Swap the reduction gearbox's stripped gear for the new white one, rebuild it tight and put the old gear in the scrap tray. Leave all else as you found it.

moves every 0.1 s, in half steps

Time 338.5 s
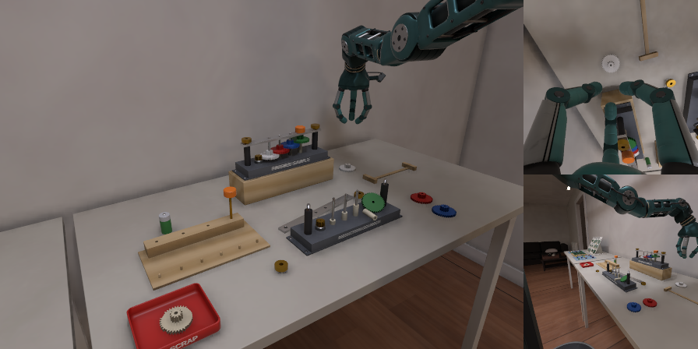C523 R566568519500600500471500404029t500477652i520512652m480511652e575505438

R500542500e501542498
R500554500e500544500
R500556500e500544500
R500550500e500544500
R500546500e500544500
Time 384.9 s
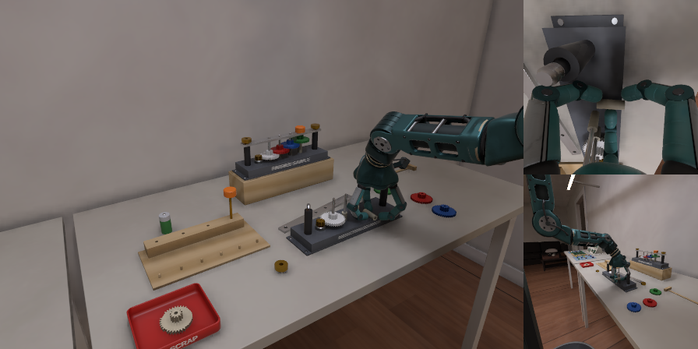C523 R559605431500600500498500400029t500479636i522512636m481511636e594529361

Rt500503500m504498500
Rm504498500
Rt500503500m504498500
Rt500503501m504498501
Rm504498501
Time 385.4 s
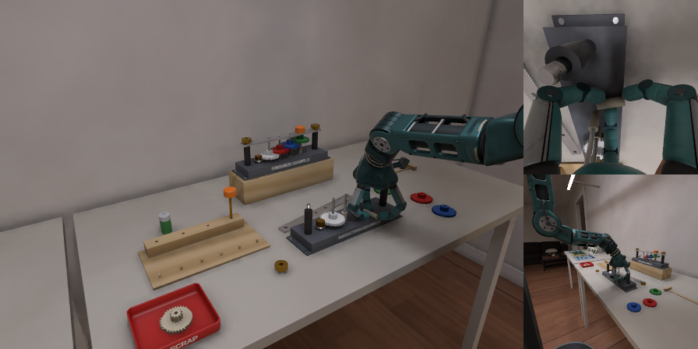C523 R558605431500600500498500400023t500483636i523513636m486508636e594529361

Rt500498500m500500501
Rt500500499i496498499m502499498
Rt500502498i495497497m503498497
hold
Ri497498499
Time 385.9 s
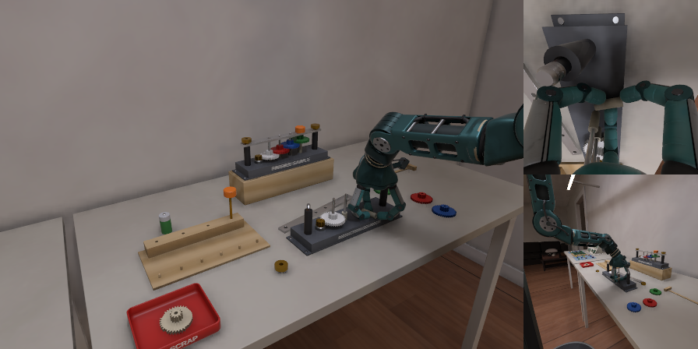C523 R558605431500600500498500400019t500484635i520511635m488507635e594529361

Rm503498499
R500498500
hold
R500498500
Rm503498498
Rm503498498
Rm503498498
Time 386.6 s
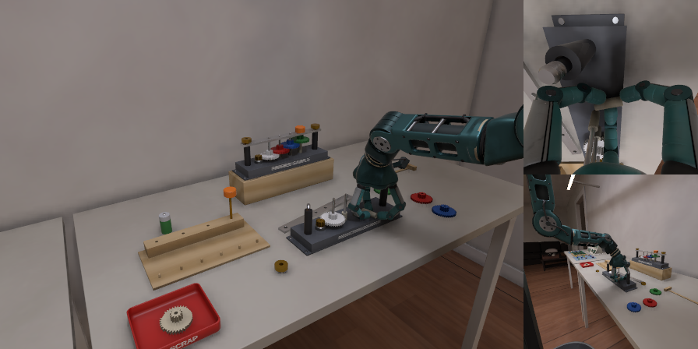C523 R558605431500600500498500400019t500484635i520511635m488507636e594529361

Rm503498498
Rm503498498
Rm503497498
Rm503497498
Rm503497498
Ri499499500m501499499
R500498500t500501500i499500500m499500500
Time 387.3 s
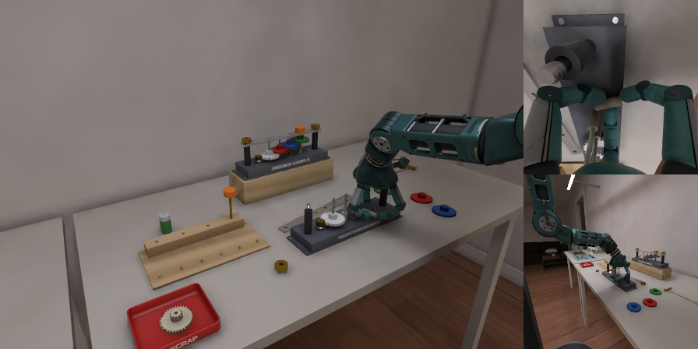C523 R558605431500600500498500400019t500484635i520511636m488507635e594529361

Rt500499500i501500500
Rt500498500i502501500m499501500
Rt500497500i503501500m498501500
Rt500496500i503502500m497502500
Rt500494500i504502500m492504500
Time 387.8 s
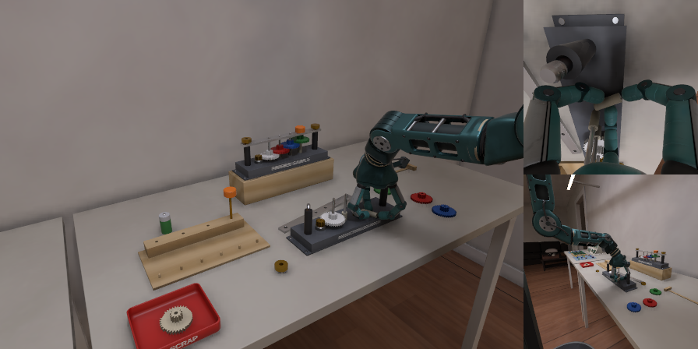C523 R558605431500600500498500400025t500481635i522513636m485508636e594529361

Ri502501500
Rt500496501i500500501
Ri498499501
Rm499501501
Ri498499500
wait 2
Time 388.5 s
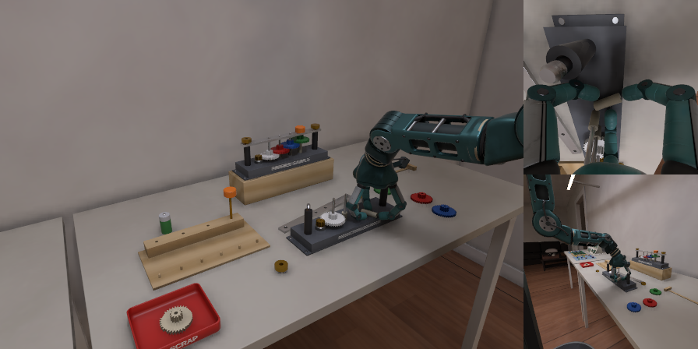C523 R558605431500600500498500400034t500475636i522513637m478513637e594529361

R500500500500496500500
R499500502500488500500
R501500503500484500500
R500498504500482500500
R500498504500482500500
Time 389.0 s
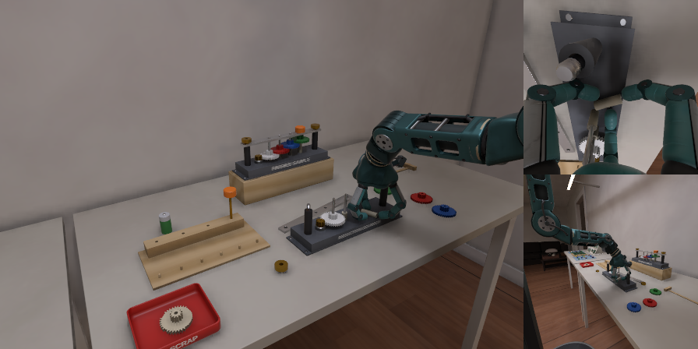C523 R558605431500600500508500400034t500475636i522513637m478513637e594529361

R498498504500480500500
R499500502500484500500
R500502500
hold
R500502500
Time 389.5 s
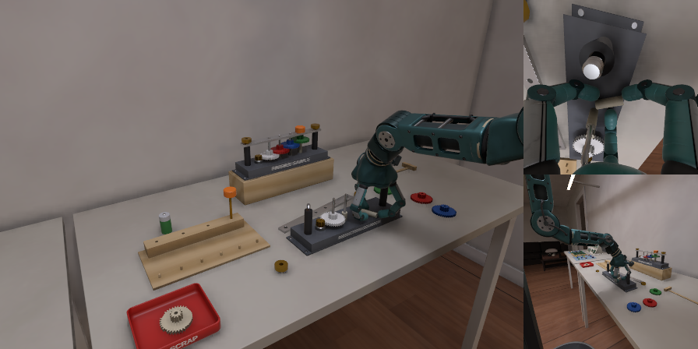C523 R558605432500600500519500402034t500475636i522513637m478513637e594529360

hold
hold
R501500503500494500500
R500500504500490500500
R500500504500488500500
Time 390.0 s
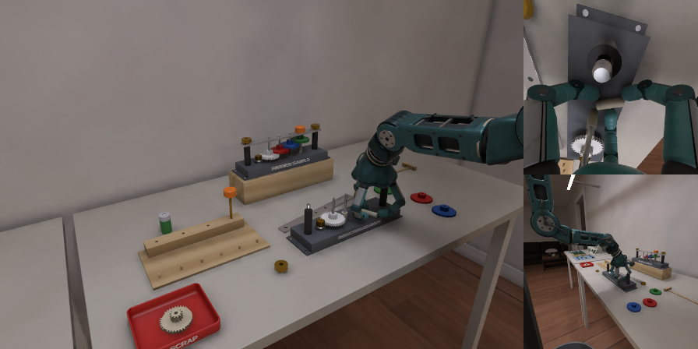C523 R558605432500600500523500403034t500475636i522513637m478513637e594529360

R501500503500486500500
R501500503500486500500
R499500502500488500500
R499500502
R502500501500498500500
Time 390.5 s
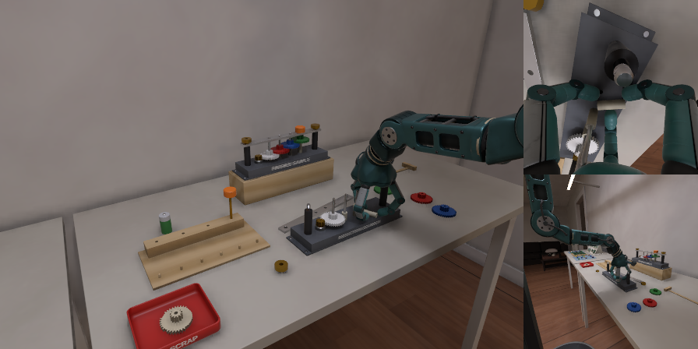C523 R558605433501600500533500405034t500475636i522513637m478513637e594529360

hold
hold
R498502499
Rt500503500i497498500m503498500
Rt500505500i496497500m504497500
R501502498i496497500
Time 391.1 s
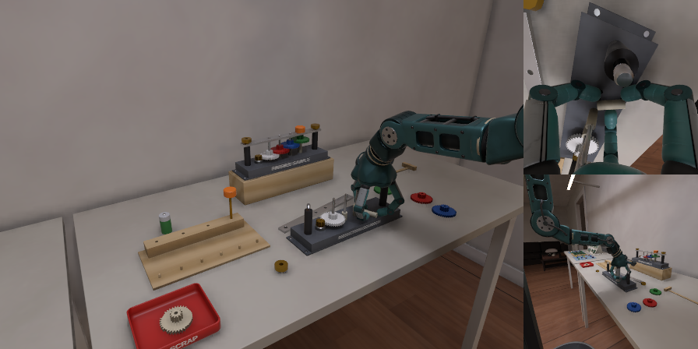C523 R558605433500600500533500405029t500477636i520511637m481511636e594529360

Rt500504500i496497500m504498500
Rt500503500i496498500m504498500
Rt500503500i496498500m504498500
Rt500503500i496498500m504498500
Rt500504500i501500500m499500500
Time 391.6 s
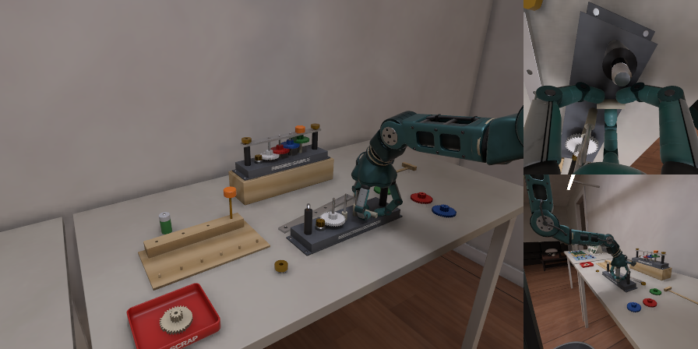C523 R558605433500600500533500405019t500482636i515509636m485509636e594529360

Rt500504500
Rt500504500i501501500
Rt500500499i497498499m503498499
Rt500500499i494497497m506496497
Ri494497497
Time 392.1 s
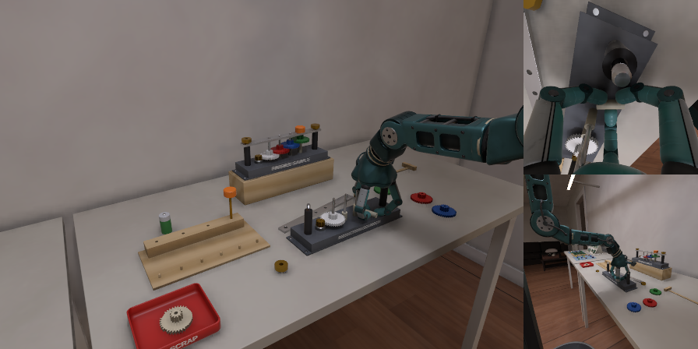C523 R558605433500600500533500405015t500485636i513508636m485509636e594529360

Rt500502499
hold
R499500502
R499492502t500501499
R499486502
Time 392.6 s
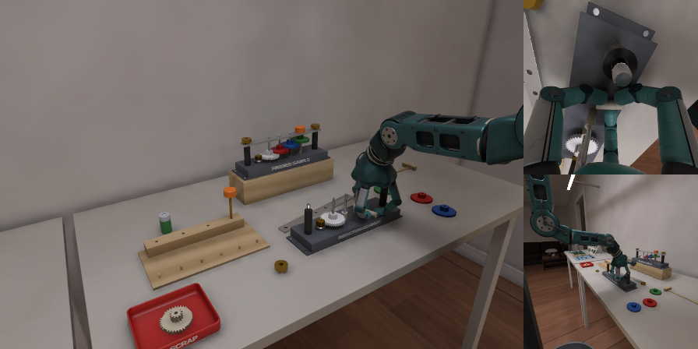C523 R558604433500600500533500405014t500486635i512507635m485509636e594529360

R500482500
R500482500
R500488500
hold
hold
hold
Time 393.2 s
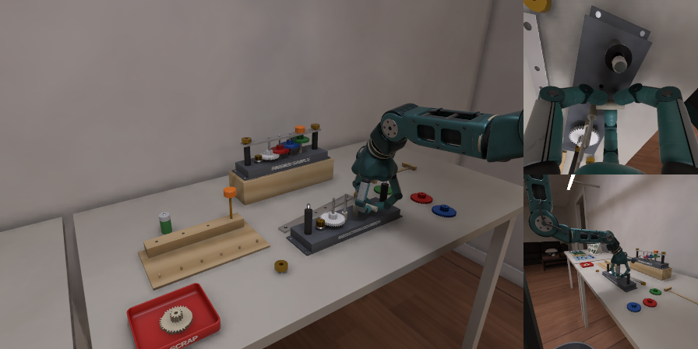C523 R558601433500600500533500405014t500486635i512507635m485509636e594529360

R500482500500504500500
R500464500500508500500
R501458498500510500500
R501460498500510500500
R501460498500510500500
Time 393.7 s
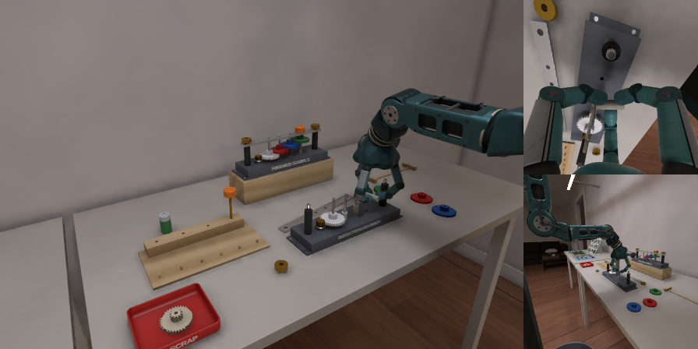C523 R558593433500600500526500403014t500486635i512507635m485509636e595529358

R500458500500510500500
R500458500500510500500
R498462499497510501500
R497474501491516507500
R497484503486522513500
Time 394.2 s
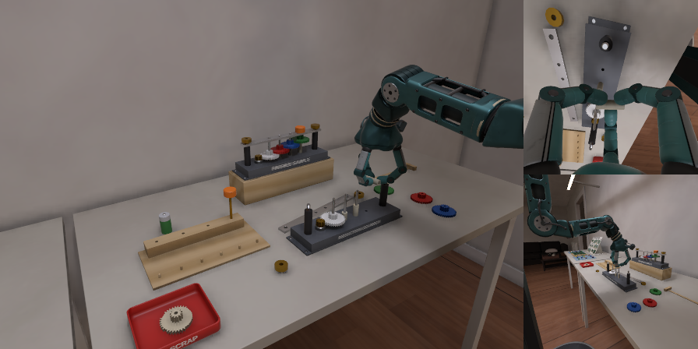C523 R558583432498600498515498401014t500486635i512507635m485509636e595529359

R498490504482524516500
R497492503480524517500
R497492503480526517500
R499492502480526516500
R499492502482524516500
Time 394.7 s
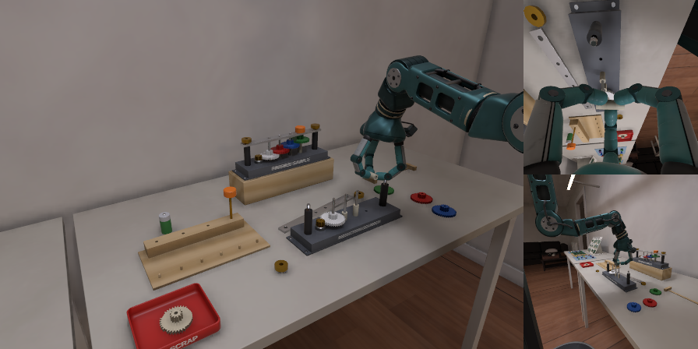C523 R557580433480596483493481402013t500486635i512507635m485509636e592529364

R497492501482524516500
R497492501482526516500
R497492501480526516500
R497494501480524517500
R497494501481524518500
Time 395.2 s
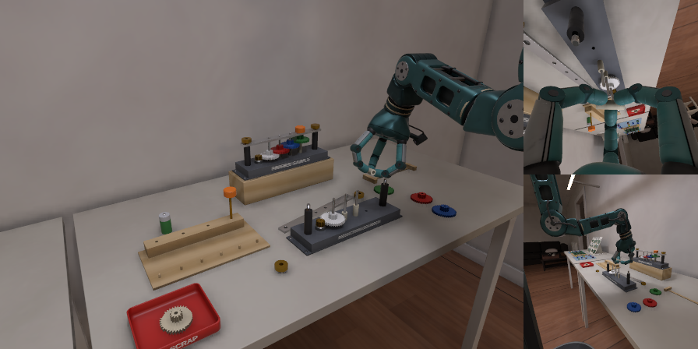C523 R556578433462589474477464410013t500486635i512507635m485509636e591529369

R498494499482524516500
R498494499482524516500
R497494501482526516500
R497494501482526516500
R497494501481524518500
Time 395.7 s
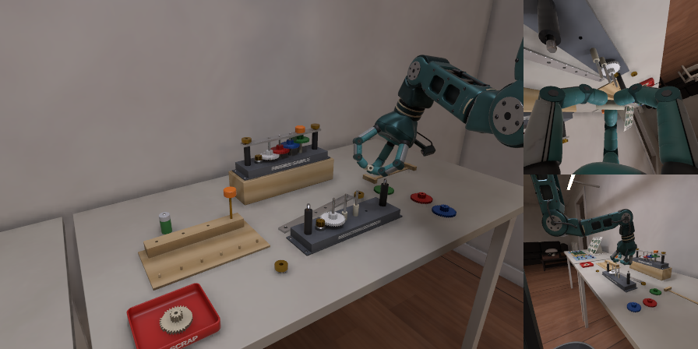C523 R554576433440575472464443426013t500486635i512507635m485509636e591529371

R498494499480524517500
R497494501480526516500
R496496500482526516500
R496496498482524516500
R499498497481524518500
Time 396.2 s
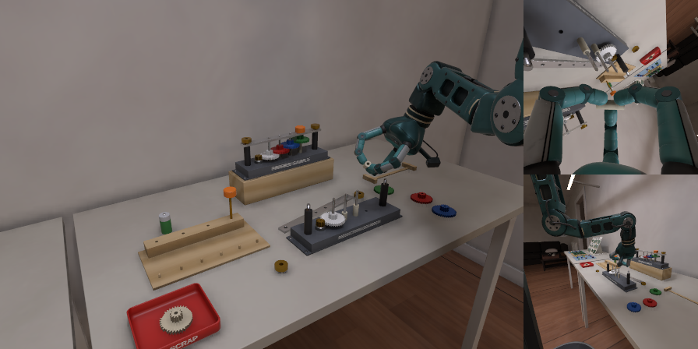C523 R553574433423559476459425448013t500486635i512507635m485509636e592528371

R498500499481524518500
R496500498482524516500
R496500498482526516500
R496500498482526516500
R496500498481524518500
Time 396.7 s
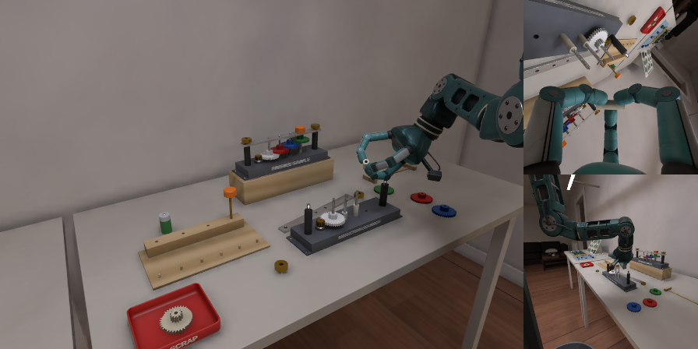C523 R552574433410542487463412471013t500486635i512507635m485509636e593529369

R494500498480524517500
R496500498480526516500
R496500498482524516500
R496500498481524518500
R494504498481526518500
